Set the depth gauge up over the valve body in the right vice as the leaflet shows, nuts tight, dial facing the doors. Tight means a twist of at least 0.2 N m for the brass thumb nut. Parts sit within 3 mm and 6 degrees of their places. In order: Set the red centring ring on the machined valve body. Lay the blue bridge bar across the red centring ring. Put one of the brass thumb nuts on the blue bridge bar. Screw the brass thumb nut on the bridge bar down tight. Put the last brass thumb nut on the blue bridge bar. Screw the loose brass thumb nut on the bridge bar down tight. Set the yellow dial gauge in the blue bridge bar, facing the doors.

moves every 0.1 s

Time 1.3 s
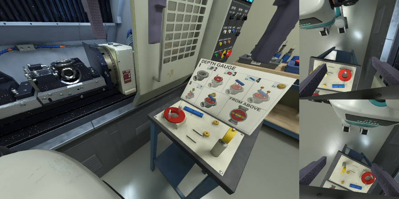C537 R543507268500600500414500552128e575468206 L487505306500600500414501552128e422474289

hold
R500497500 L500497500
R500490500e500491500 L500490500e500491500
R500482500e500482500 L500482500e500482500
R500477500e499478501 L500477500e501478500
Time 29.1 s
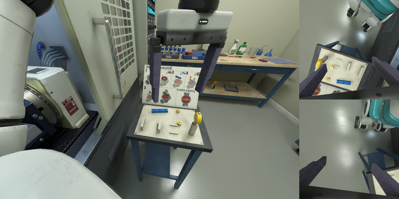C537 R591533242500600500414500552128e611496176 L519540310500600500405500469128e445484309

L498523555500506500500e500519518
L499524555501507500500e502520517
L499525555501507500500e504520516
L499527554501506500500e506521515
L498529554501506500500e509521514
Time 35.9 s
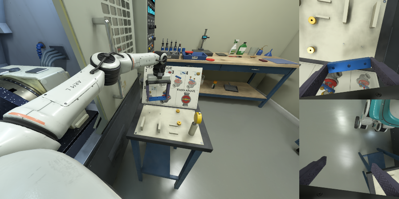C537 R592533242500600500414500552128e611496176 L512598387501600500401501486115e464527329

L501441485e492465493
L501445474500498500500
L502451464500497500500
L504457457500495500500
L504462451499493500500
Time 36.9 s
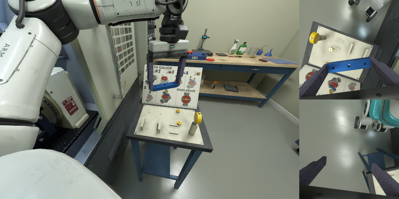C537 R592532242500600500414500552128e611495176 L515552342501600501406501466115e444495318

L505476443499492500500e497479484
L505477442499492500500e500479483
L505477442499492500500e502479482
L506477444499492500500e504480481
L505478446499492500500e506481480
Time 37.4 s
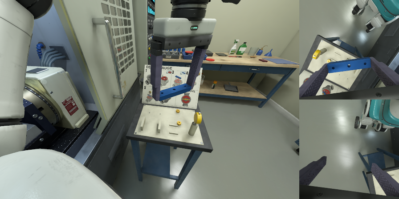C537 R592533242500600500414500552128e611496176 L518540311500600501413501451115e444483308

L505481454499493500500e506484481
L504485464499495500500e505488485
L503491477e504493491
L502496490499499500500
hold
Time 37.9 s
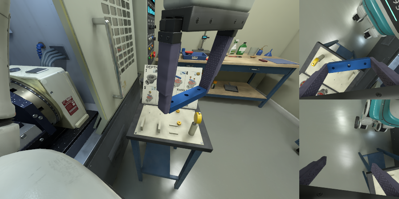C537 R592533242500600500414500552128e611496176 L519533294500600501417500445115e446477301

hold
hold
B500500502
B501500510
B503500520
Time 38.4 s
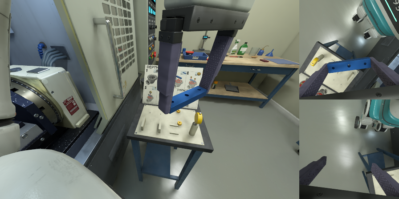C537 R591533242500600500414500552128e611496176 L520533294500600500417500445115e446477301

L499500501 B505500531
B507500541
R500500501 B508500550
B508501557
R499500501 B509501564
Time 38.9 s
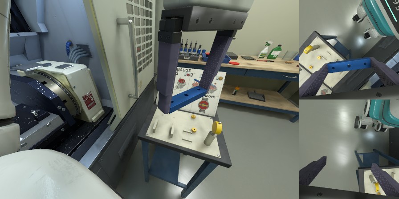C537 R592533242500600500414500552128e612495180 L519533294500600500417500444115e444477300

L499499500 B510501570
B511500574
B512501577
R500500500 B512501578
B512501578
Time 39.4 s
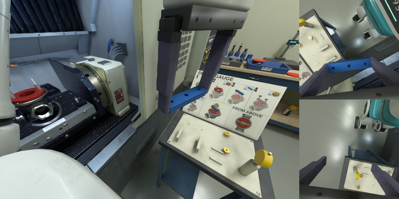C537 R591533242500600500414500552128e610495177 L519533294500600500417500445115e445477301

L499500500 B511501577
B511501574
B510500569
B509500563
B508500556
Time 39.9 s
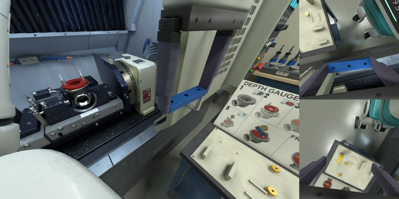C537 R591533243500600500414500552128e612495180 L519533294500600500417500444115e444477300

B508501548
B506501539
B504500530
R500500498 L501499499 B503500519
B502500509
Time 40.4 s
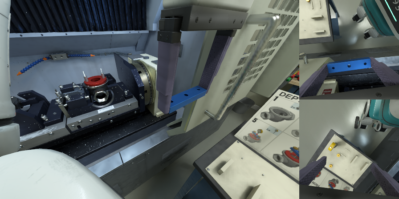C537 R591533242500600500414500552128e611495176 L519533294500600500417500445115e446477301

R501500499
hold
hold
hold
hold
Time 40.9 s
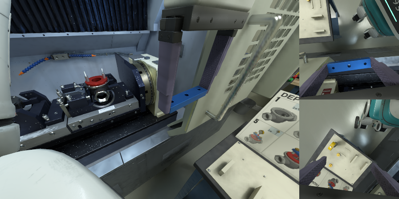C537 R591533242500600500414500552128e611496176 L519533294500600500417500445115e446477301

L490500509
L479501519
L468502528500501500500
L461502534e464514510
L458503537500501500500e461516509
